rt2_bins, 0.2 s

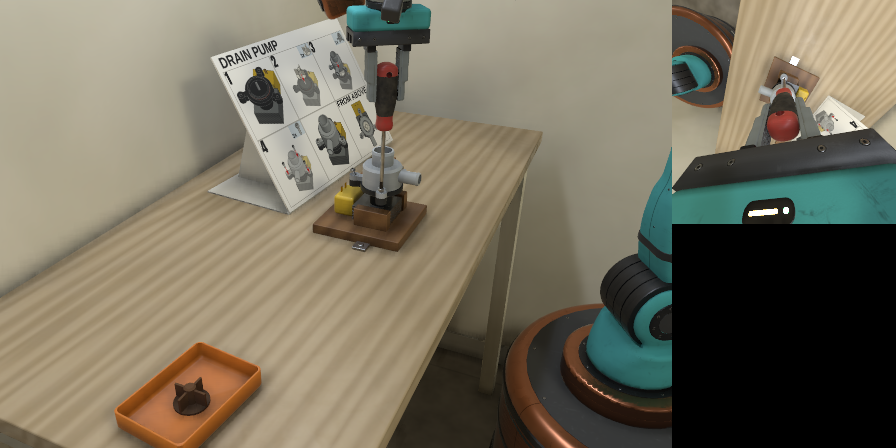R 560 121 253, 1 0 -100, 94 33 1, 32. Camera 508 1040 526, 12 -87 -48, -99 -13 0

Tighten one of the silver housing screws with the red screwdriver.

0 129 128 128 128 127 46 205
